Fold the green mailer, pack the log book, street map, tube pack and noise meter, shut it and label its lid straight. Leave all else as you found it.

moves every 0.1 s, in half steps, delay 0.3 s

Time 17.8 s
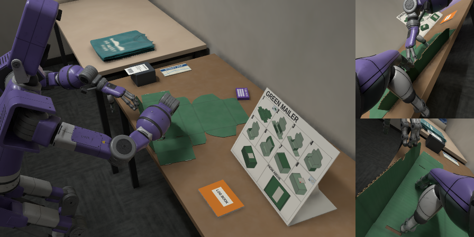C535 R462759598494600501476497597096t516492623i521606624m504606625r487607622e432721516 L420747623528596491409530529096t515512623i521394624m504394626r487391621e320726667

L501504502
hold
L501504502
hold
Lm499499499
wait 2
Lm499499500
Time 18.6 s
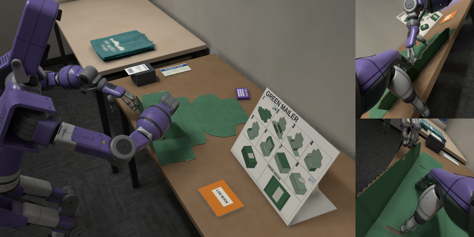C535 R462759598494600501476497597096t516492623i521606624m504606625r487607622e432721516 L420747623528596491409530529096t515512623i521394624m504394625r488393622e319726667

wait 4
Rm500499500
hold
Lm499499501
hold
hold
Rm500498502
hold
Lm500499499
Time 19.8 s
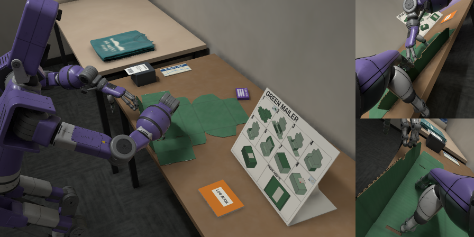C535 R462759598494600501476498597096t516492623i521606624m504607624r487607622e432721516 L420747623528596491409530529096t515512623i521394624m504394626r488393622e319726667

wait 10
Rm499498502
hold
hold
hold
hold
Lm500499501
hold
Rm500499501
hold
Lm500499499
hold
hold
R499514498 L498492501
R499512498 L491482502
Rm500499500 L489476501
L489478501m500501500
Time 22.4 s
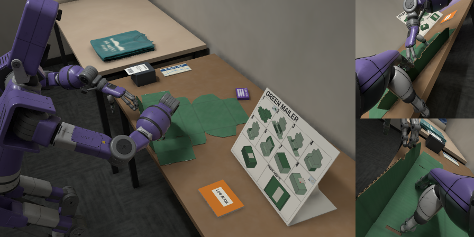C535 R462759598494600502476497597096t516492623i521606624m504606626r487607622e432721516 L420747623528596491409529529096t515512623i521394624m504394625r488393622e319726667

R500512498 L493486502
Rm500498501 L498496501
hold
hold
hold
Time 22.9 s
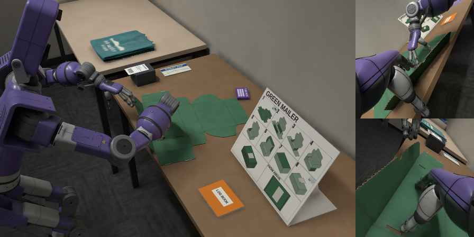C535 R462759598494600501476498597096t516492624i521606624m504607625r487607622e432721516 L417742624528596491409529529096t515512623i521394624m504394625r488393622e318723669

hold
L502500500
Rm500497502 L502498500
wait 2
R499512498
Rt499497500
Rt499496500
Rt499496499
Rt500497499m499497501
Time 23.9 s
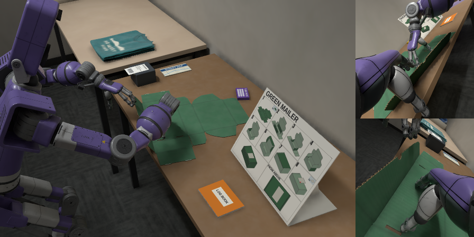C535 R462759598494600501476498597096t516492624i521606624m504607625r487607622e432720516 L417742624528596491409529529096t515512623i521394624m504394625r488393622e318723669

R499502498t500499500 L501492511499490504500
R499488498 L502476525500476510500
R500482502496508499500 L502464535499466514500
R498486508497522497500m501500499 L503460538498464516500
R497496512499532498500m501502499 L504460540498464516500
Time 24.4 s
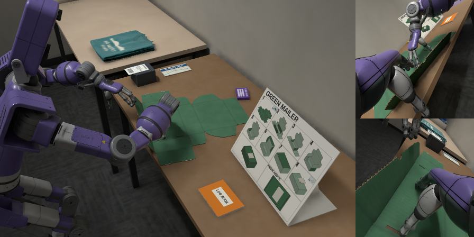C535 R462758598493600501476498597096t515487623i521606624m503607626r487607622e432720516 L417741624527596492408529527096t515512623i521394624m504394625r488393622e319723669

R497500512499536498500 L504458540498462516500
R497502512499536496500e498506483 L504458540500462516500
R497500514499534496500e499504487 L505460536500464516500
R497500514501534496500e496506491 L505460538498464516500
R497500514501534496500 L503462538498464516500
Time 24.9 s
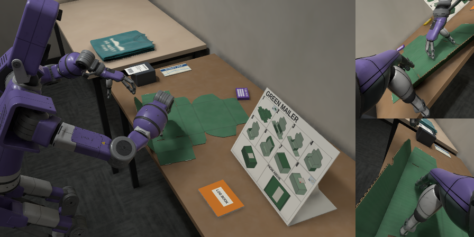C535 R462756600495600499496501600096t515487623i521606624m504606625r487607622e432721513 L418731635516599497401516495096t515512623i521394624m504394625r488393622e328720671

R499500514499536496500 L501462539500462516500e544462507
R498500516499536496500 L503462538500462516500e538446513
R499506512501526496500 L510472535494466515500e528446513
R499516504500512498500 L518492527486470513500e523462508
R500520500 L524506520481472510500e518474502
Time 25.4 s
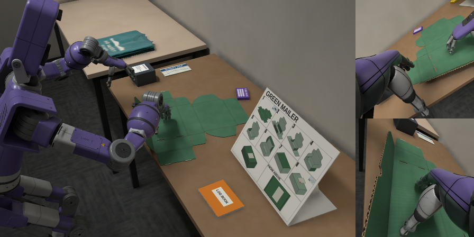C535 R461756603499600500528501596096t515487623i521606624m504606625r487607622e431722512 L418721645502600498407501462096t515512623i521394624m504394625r488393622e342714672

R500516500 L527510517479472509500e518478500
R500512500 L527510517479474509500e519478498
R500514498 L527510517479474511500e519480498
R500514498m500502500 L520508511484480508500e513484499
L509504504493490502500
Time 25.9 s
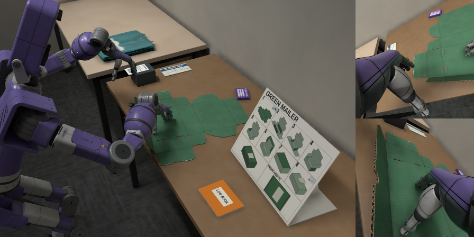C535 R461758605501600501539499592096t515487623i521606624m504605625r487607622e430725513 L422718651492599485422484439096t515512623i521394624m504394625r488393622e348704673

hold
Rm499503501
Rt500501500 L501500502500500500500
hold
R499514498m499504500 L503502503498498501500
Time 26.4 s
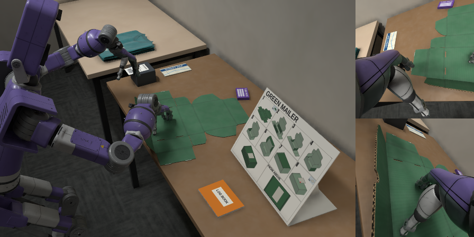C535 R461759605501600502539498592096t515487623i521606624m504605625r487607622e430725512 L426720653490596472433473431096t515512623i521394624m504394625r488393622e351701673

R493514494495498503500 L513506507490488506500e508490500
R485512492495496503500 L523508514482478508500e515482498
R480512491495494503500t501500500 L528508519479472509500e519478497
R474510489495492503500m502500501 L526510519479470511500e520480495
R469510484497490503500 L524510518479472511500e522488493
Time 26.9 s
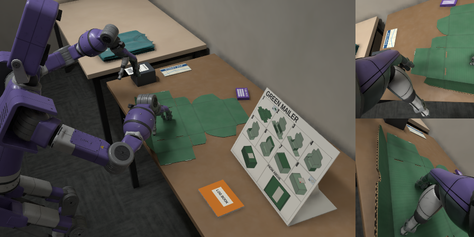C535 R460759605502600502539498592096t514489623i521606624m503608625r487607622e430725512 L427720654489594467438468429096t515512623i521394624m504394625r488393622e352700673

R470512480497490503500t503499499m503495502 L524508518479472509500
R468512478497490503500m502494502 L524510518479472509500
R466512479497490503500t504498499m502493502 L524508518479472509500
R464512479497490503500m501492502 L524510518477472511500
R466512479495490503500t503500500m501492501 L524510518479472511500
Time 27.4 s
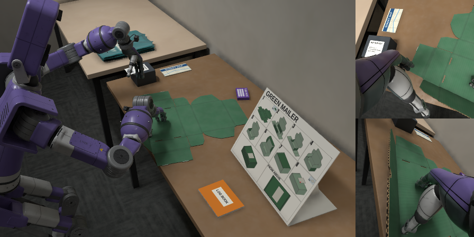C535 R454759602501600501532498595096t514490623i521606624m504612625r487607622e429726508 L434722658492584447461448424096t515512623i521394624m504394625r488393622e357696671

R468512478495492503500t503501501m501491502 L522508518479472509500
R468512478495492503500t503502501 L523508516479472509500
R468512480495492503500m501492502 L522510518479472511500
R471514483495492503500t502500500m500492501 L523512516479472511500
R477514484497492503500 L523512516479472509500
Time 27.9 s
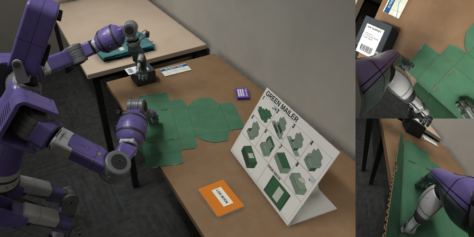C535 R446759597501600502525498597096t516491623i521606624m504609625r487607622e428727502 L441724662500571430486430430096t515512623i521394624m504394625r488393622e365695667

R481514487t501500500 L521512515482472508500
R488514491495496503500 L514516512483470502500
Rm502493501 L506522508484468496500
L502524509485468492500
Rt501500500m502493502 L502522507486470490500
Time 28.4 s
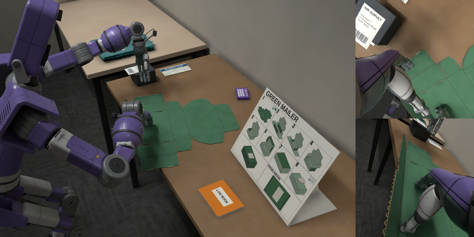C535 R441759594501600502520498598096t516491623i521606624m503606625r487607622e426728498 L447726665514557419509418444096t515512623i521394624m504394625r488393622e373693662

L502524507486468490500
Rm502493502 L501526506485468492500
L501526506483468492500
Rm503493502 L501524504483470492500
L501524506485468492500
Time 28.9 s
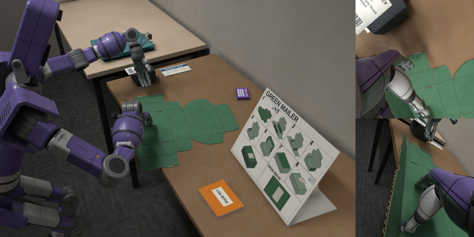C535 R441759594501600502519498598096t516492623i521606624m503606625r487607622e426728497 L448732667541544420517410459096t515512623i521394624m504394625r488393622e366702665

L501524504485468492500
Rt500501500 L501524506485468492500
R495514497 L501522504485472492500
L501514502491482494500
hold
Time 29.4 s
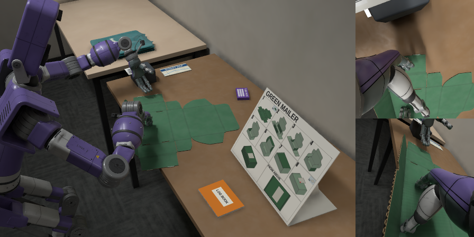C535 R441759594501600502520498598096t516492623i521606624m504606625r487607622e426728497 L450738669565530430519405477096t515512623i521394624m504394625r488393622e355712668

L502500500500500500500
R495514497
hold
hold
Rt499500500
